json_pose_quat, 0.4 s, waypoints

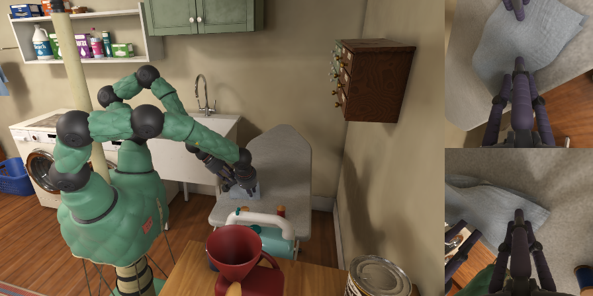R 543 197 901, 4 47 -88, 93 -34 -14, 17. L 455 258 908, 68 12 -72, -21 -91 -35, 30. Camera 737 -728 1544, -29 86 -42, 95 30 -5
{"right": {"position": [0.543, 0.197, 0.901], "rotation": [0.187, -0.805, -0.542, -0.153], "gripper": 0.017}, "left": {"position": [0.455, 0.258, 0.908], "rotation": [0.130, -0.914, 0.163, -0.348], "gripper": 0.030}}

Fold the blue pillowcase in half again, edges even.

{"right": {"position": [0.541, 0.195, 0.922], "rotation": [0.186, -0.805, -0.543, -0.154]}, "left": {"position": [0.456, 0.258, 0.908], "rotation": [0.129, -0.914, 0.162, -0.350]}}
